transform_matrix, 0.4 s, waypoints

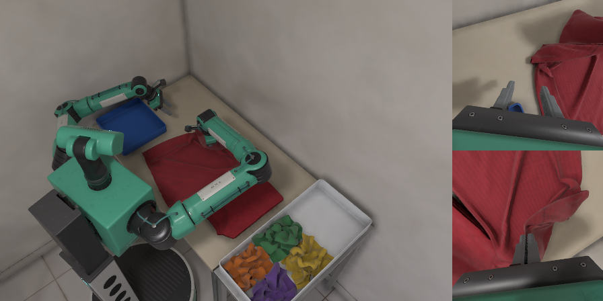R 600 -23 168, 15 8 -99, 61 78 16, 2. L 637 278 180, 41 -40 -82, -70 -71 0, 49. Base. Camera -226 -774 1543, 48 38 -79, 62 -78 0
right matrix: -0.780 0.609 0.146 0.600 0.623 0.778 0.084 -0.023 -0.062 0.157 -0.986 0.168; gripper: 0.002
left matrix: 0.585 -0.700 0.409 0.637 -0.577 -0.714 -0.397 0.278 0.570 -0.003 -0.822 0.180; gripper: 0.049
base: 0.000 0.000 0.000

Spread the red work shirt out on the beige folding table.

right matrix: -0.910 0.393 0.132 0.558 0.400 0.916 0.028 -0.052 -0.110 0.078 -0.991 0.165
left matrix: 0.602 -0.682 0.417 0.640 -0.559 -0.732 -0.389 0.270 0.570 0.001 -0.821 0.185; gripper: 0.044
